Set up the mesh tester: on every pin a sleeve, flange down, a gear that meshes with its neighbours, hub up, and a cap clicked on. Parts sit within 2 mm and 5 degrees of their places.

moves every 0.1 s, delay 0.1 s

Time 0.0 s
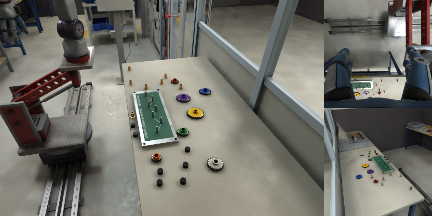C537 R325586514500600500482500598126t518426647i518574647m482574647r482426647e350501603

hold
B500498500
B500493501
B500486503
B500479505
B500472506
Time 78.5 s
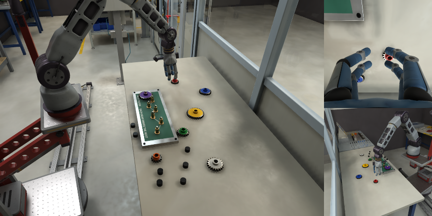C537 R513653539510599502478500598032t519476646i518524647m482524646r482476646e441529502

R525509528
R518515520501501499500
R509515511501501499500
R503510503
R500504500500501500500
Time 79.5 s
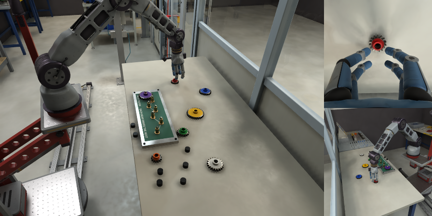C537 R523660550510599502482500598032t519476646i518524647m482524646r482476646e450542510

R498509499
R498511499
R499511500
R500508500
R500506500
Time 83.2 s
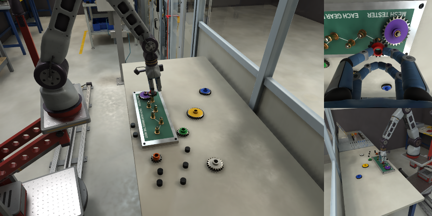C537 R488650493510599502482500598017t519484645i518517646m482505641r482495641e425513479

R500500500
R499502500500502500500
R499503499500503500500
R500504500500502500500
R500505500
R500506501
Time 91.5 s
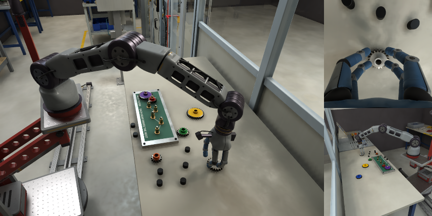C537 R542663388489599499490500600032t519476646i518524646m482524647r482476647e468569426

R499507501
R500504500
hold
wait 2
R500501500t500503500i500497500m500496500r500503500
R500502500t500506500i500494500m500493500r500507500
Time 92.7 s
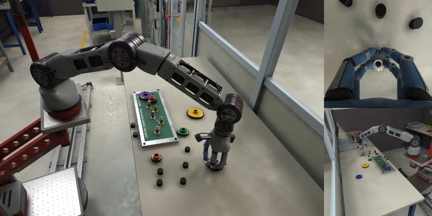C537 R542665388490599499490500600010t519487646i518513645m482518647r482482647e468570426

Rt500526483i500465475m500455469r500544469
Ri500471479m500454468r500545468
Rm500454468r500545468
hold
Rm500454468
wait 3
R500497500
R499492501
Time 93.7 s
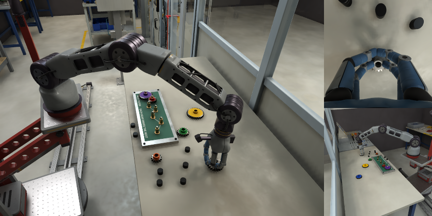C537 R542665388490599499490500600000t519493642i518503639m482517646r482483645e468570426

R497481505499499500500
R493473511
R486469521500499499500
R478472530500498500500
R472477537500497500500
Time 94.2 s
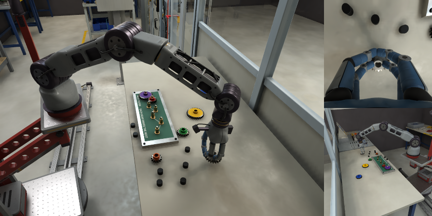C537 R539656393490599499489500599000t519493642i518503639m482517646r482483645e465559429

R468484540
R467488543501498500500
R467492544
R468497543500498501500
R468499542500497501500
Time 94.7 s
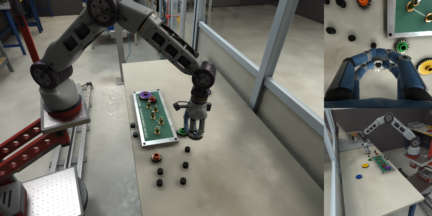C537 R523648415490600498485500599000t519493642i518503639m482517646r482483645e452536442

R468500543
R467499543501498500500
R469499543500498500500
R470497543500498500500
R469497543501498500500
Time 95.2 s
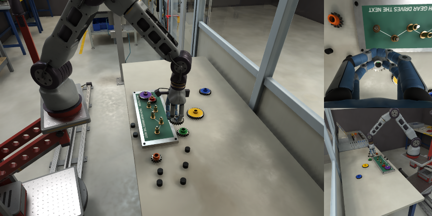C537 R506648438490599497481501598000t519493642i518503639m482517646r482483645e442524454

R467498542501498500500
R467500543500498501500
R467501543500498501500
R467502542501497500500
R468501540
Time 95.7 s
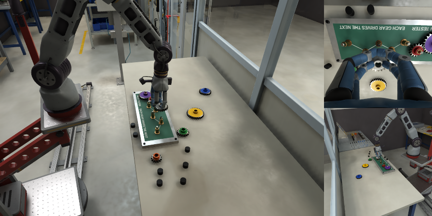C537 R489648462490599497477501597000t519493642i518503639m482517646r482483645e432516466

R473502534500498500500
R479502527500498500500
R487503517501498501500
R493502509
hold
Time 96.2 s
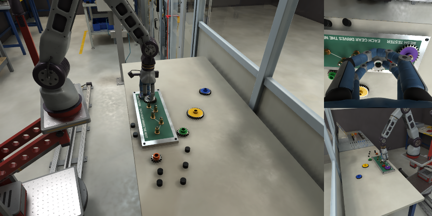C537 R476650478490599497473501596000t519493642i518503639m482517646r482483645e425512473

R499500501
hold
R500499500
hold
hold
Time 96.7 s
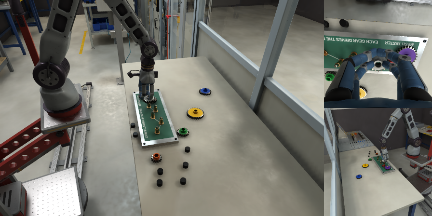C537 R475650479489599497473500596000t519493642i518503639m482517646r482483645e425513473

hold
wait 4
R500500500500499499500
R499502499500497499500
R499504499500497500500
R499505499
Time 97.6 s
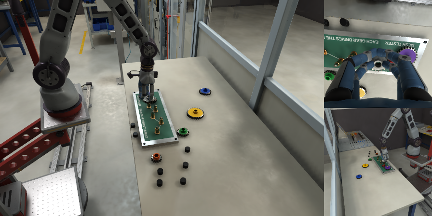C537 R475651479490599497470500595000t519493642i518503639m482517646r482483645e425513473

R499505500
R499505500
R499505500
R499505500
R499506499
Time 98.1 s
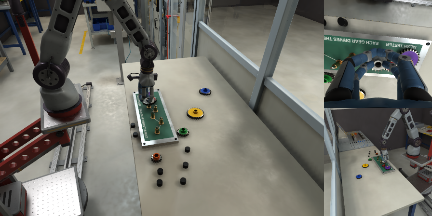C537 R475654479490599497470500595000t519493642i518503639m482517646r482483645e427514474

R500506499
R500505500
R500505500
R499505500
R500505500
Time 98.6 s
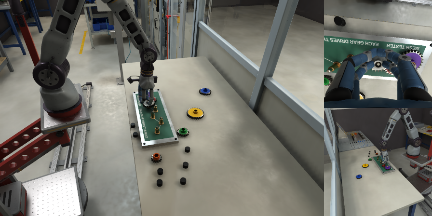C537 R475657478490599497470500595000t519493642i518503639m482517646r482483645e430515474

R500505500
R500505500
R500504500
R500505500
R500504500
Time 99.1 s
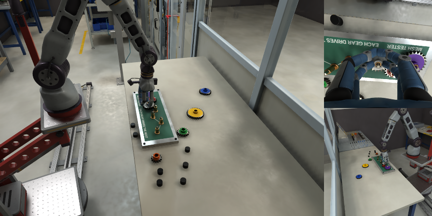C537 R475660479490599497470500595000t519493642i518503639m482517646r482483645e432517474

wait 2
R500500500t500519488i500474482m500456471r500543471
Rt500508495i500488493m500470484r500529484
R500499500t500491503i500509505m500494498r500506498
Rt500483505i500521507m500507501r500493501
R501498500m500508501r500492501
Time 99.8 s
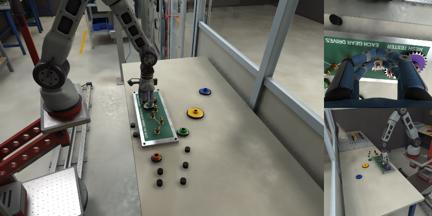C537 R475660479490599497470500595000t519489643i518505641m482518646r482482646e433517474

R501497500m500508501r500492501
R500495500i500506501m500504500r500496500
R500491499m500501500r500499500
R500482498500501499500m500499500r500501500
R502476494500502499500
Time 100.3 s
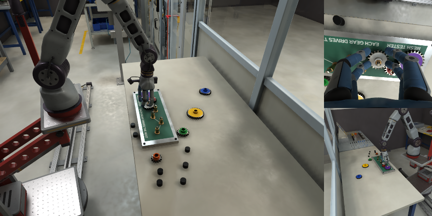C537 R475657478490599497470500595031t519476647i518523646m482525646r482475646e431516474

R506480477500503498500
R511489460500504497500
R512494450501504497500
R512496449501504497500
R511497450500505497500
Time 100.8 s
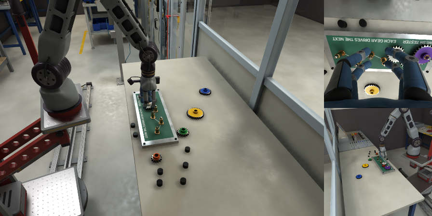C537 R479649461495600499476500597031t519476647i518524646m482524647r482476647e425512466

R511497451499505497500
R511499451500504497500
R511500450500504497500
R511501449500504497500
R512501450500504497500
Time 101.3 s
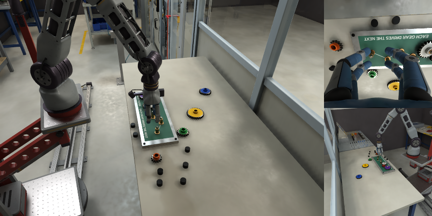C537 R485649434500600500484500599031t519476647i518524646m482524647r482476647e426514453

R513502449500505496500
R514504449499505496500
R515508449499504497500
R514512453500504497500
R509517462500504497500
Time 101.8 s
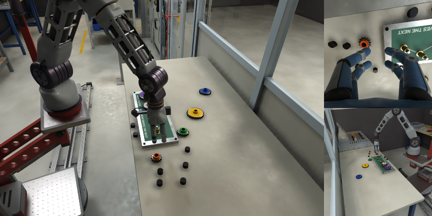C537 R492651407506600500492500600031t519476647i518524646m482524647r482476647e430519440

R504520474500504497500
R501517486500504497500
R499511495
R499505500499501499500
hold
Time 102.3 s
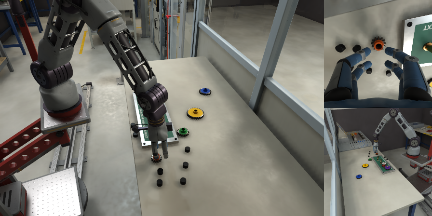C537 R494659397510600500498500600031t519476647i518524646m482524647r482476647e435526431

R500500500
hold
R500501500
R500504501
R500508501
R500511501
